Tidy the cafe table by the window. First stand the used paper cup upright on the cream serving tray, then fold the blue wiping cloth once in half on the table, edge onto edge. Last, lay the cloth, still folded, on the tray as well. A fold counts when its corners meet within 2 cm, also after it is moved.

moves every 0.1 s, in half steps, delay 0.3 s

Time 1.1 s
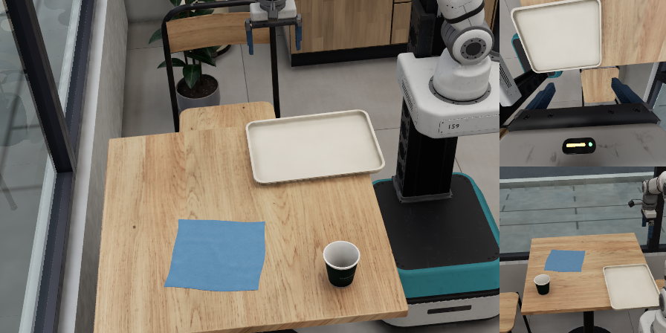C542 R501785676500600500400500492110e588694682

hold
R505506481500504500500
R513514450500508500500
R521522421500512500500
R523526403500516500500
R525530395500518500500
R526530393500518500500
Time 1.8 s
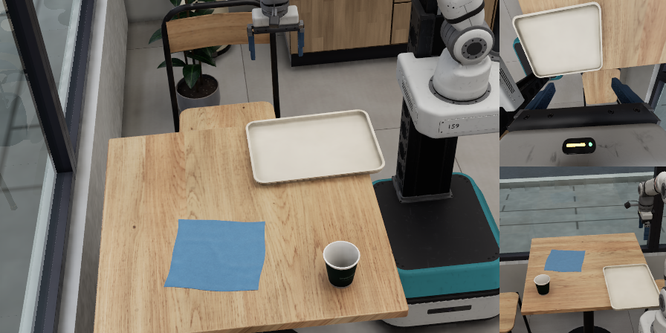C542 R503787669500600500400500495110e588694681

R527530396498516499500
R527530396498516499500
R527530396498518499500
R528530394500518500500
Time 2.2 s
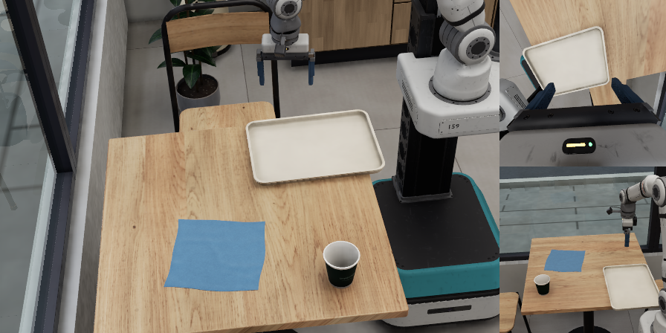C542 R508793648500600501400500508110e588695674

R526530393500518500500
R526530393498516499500
R527530396498516499500
R527530396498518499500
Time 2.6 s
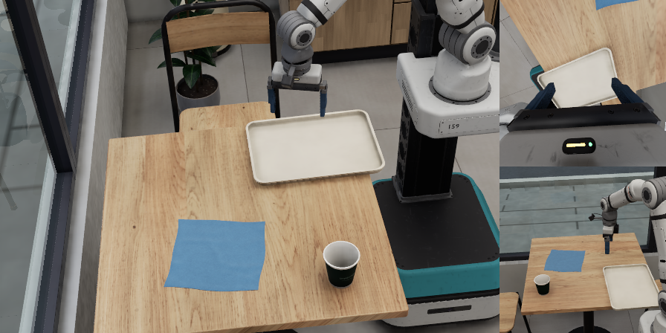C542 R514800626500600501402500521110e587697665

R527530396498518499500
R525530395500518500500
R525530395500516500500
R525530395498516499500
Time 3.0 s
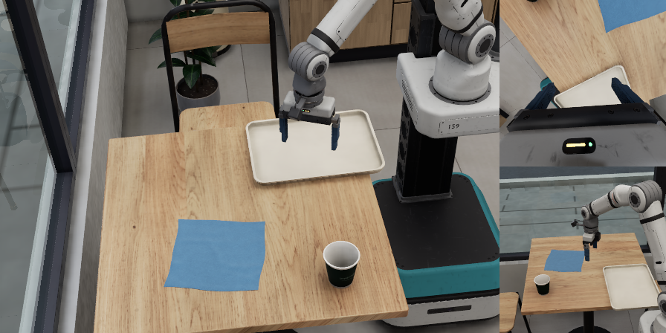C542 R520806603500600500406500533110e584701654

R527530396498518499500
R527532396498518499500
R527536396500516500500
R525538397500516500500
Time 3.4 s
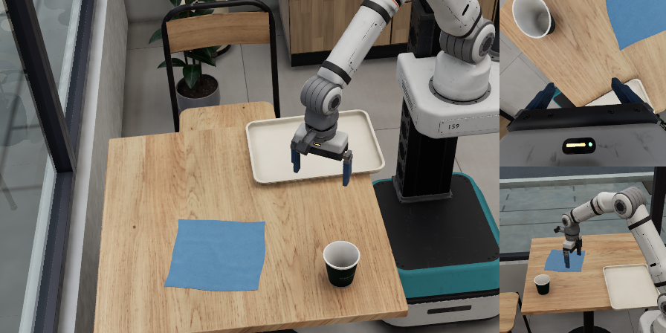C542 R525813581500600500410500545110e582708641

R523540405498516501500
R522542415498516501500
R518540430498512499500
R514536446
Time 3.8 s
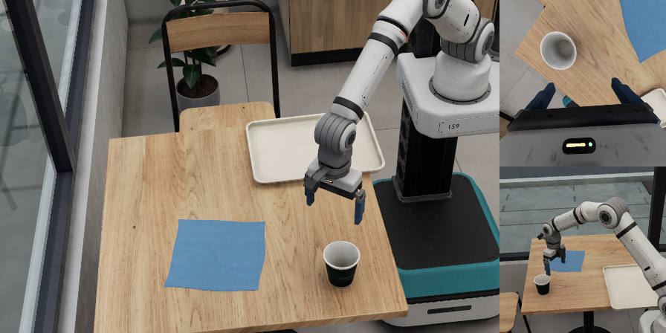C542 R531820560500600501417500555110e581719627

R507522467
R504508486
hold
hold
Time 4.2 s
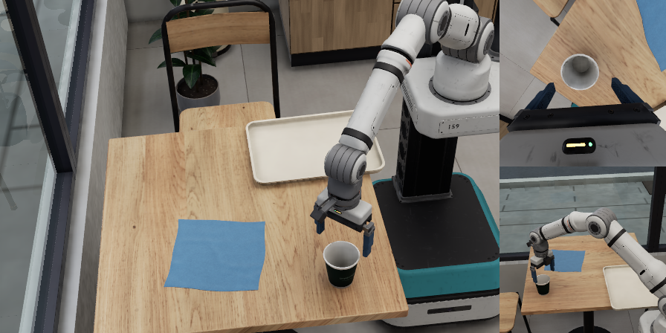C542 R535828546500600500421500561110e581729617

hold
hold
R495520495
R490540489
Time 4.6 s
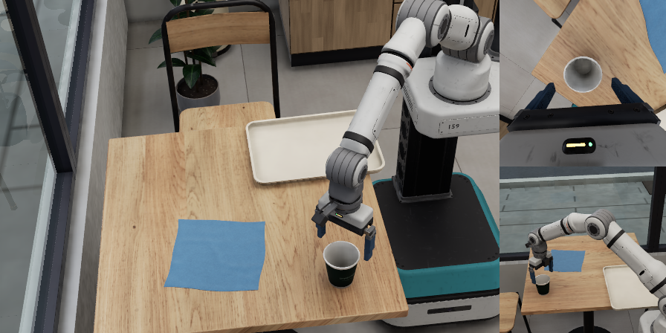C542 R535829545500600500421500561110e581731615

R492556492
R497556497500502500474
R500550500
R500540500
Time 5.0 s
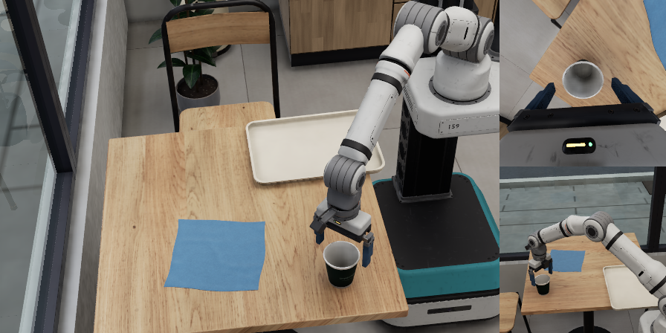C542 R534834544500600500421500561110e580734614

R500522500
hold
R500498500
hold
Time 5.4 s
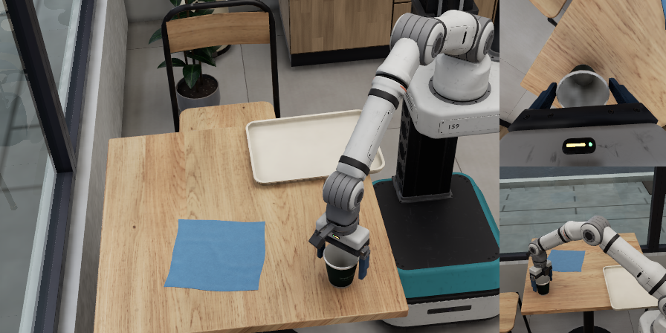C542 R533844544501600500421500562095e578739611

hold
hold
R500500500500500500497
R500500500500500500496
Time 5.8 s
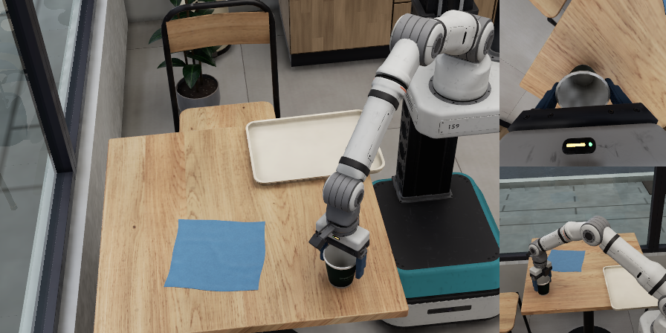C542 R533844544500600500421500562084e578739611

hold
hold
R500498500500500500497
hold
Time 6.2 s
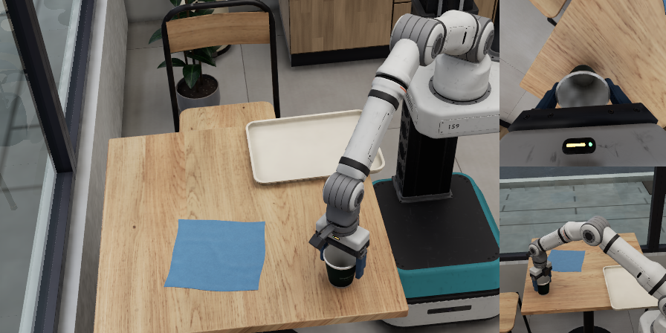C542 R533844543500600500421500562080e578739611

R500498500500500500497
hold
hold
hold
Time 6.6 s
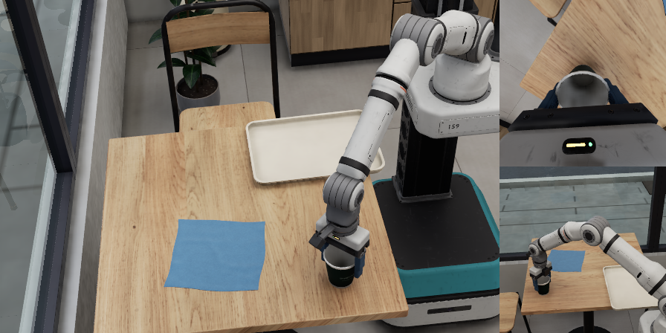C542 R533844543500600500421500562077e578739611

R498472506500500500497
R496446514500500500496
R487436542499504502508
R479448573500510500500
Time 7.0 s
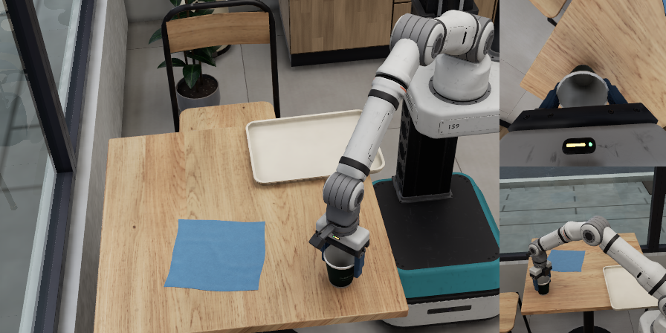C542 R534844544501600500421500562075e578739611

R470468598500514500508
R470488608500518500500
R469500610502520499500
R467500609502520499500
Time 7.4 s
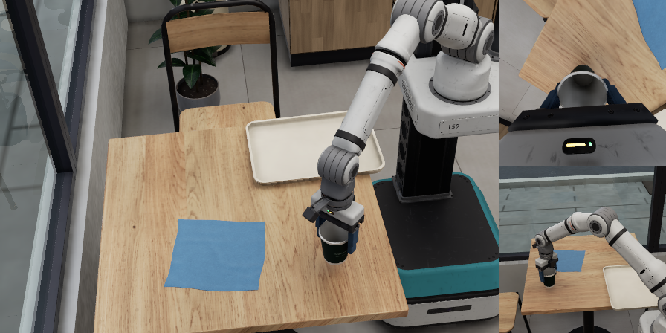C542 R530832554500600499424500565072e578729618

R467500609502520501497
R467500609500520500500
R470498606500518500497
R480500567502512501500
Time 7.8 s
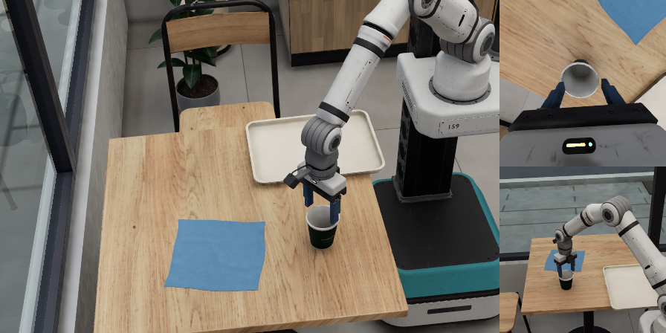C542 R523832577500600500434500575067e576720630

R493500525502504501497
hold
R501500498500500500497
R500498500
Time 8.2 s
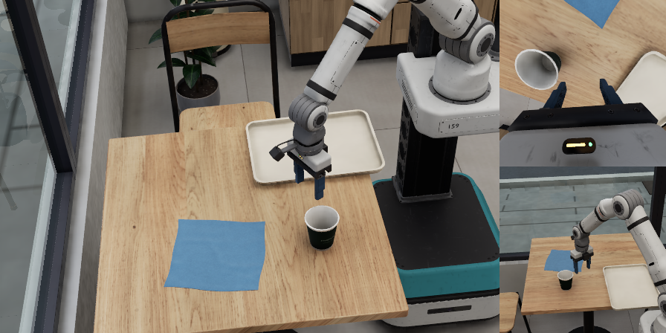C542 R518832595500600500442500582061e573714640

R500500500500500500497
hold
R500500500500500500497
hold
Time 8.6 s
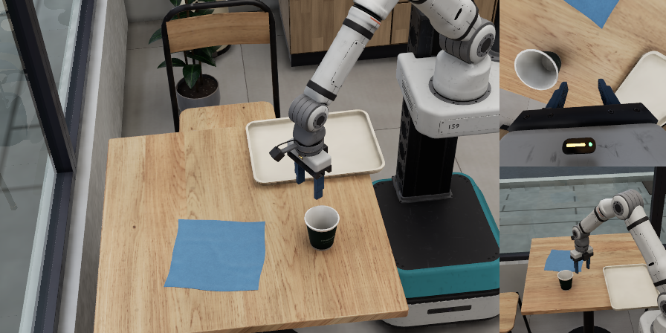C542 R518832594500600500442500582055e573714640

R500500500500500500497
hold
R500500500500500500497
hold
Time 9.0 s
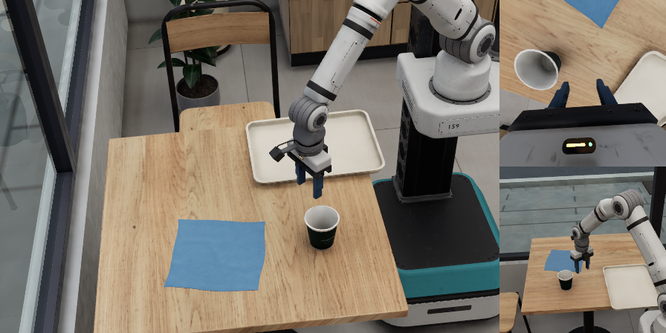C542 R518832594500600500442500582049e573714640

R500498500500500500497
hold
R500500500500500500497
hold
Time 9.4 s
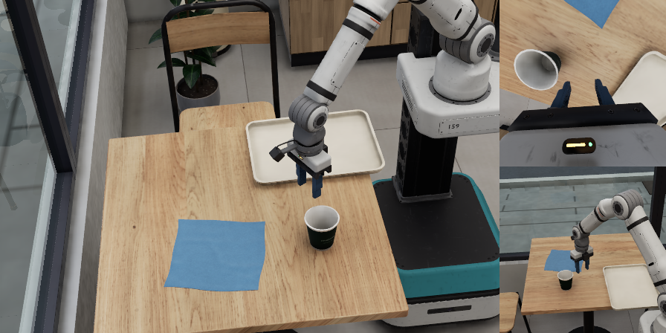C542 R518832594500600500442500582043e573714640

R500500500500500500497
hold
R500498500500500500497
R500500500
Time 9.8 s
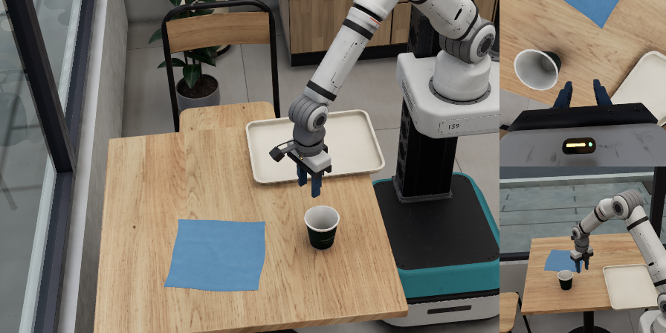C542 R518832594500600500442500582037e573714640

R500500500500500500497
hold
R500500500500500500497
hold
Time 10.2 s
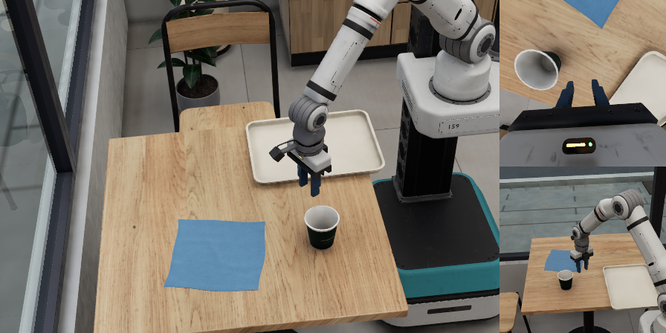C542 R518832594500600500442500582031e573714640

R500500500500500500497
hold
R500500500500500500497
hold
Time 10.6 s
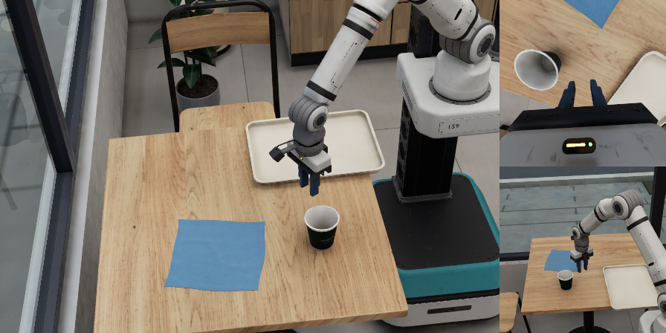C542 R518832594500600500442500582025e573714640

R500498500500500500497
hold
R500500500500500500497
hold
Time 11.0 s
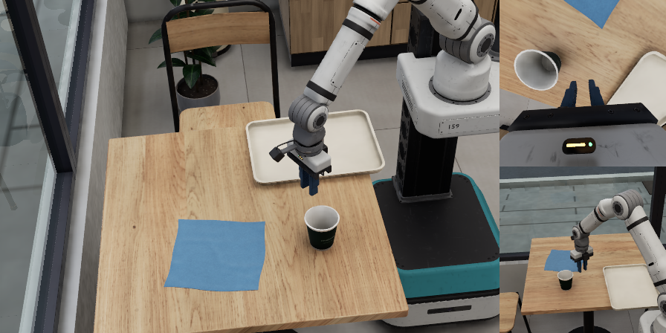C542 R518832594500600500442500582019e573714640

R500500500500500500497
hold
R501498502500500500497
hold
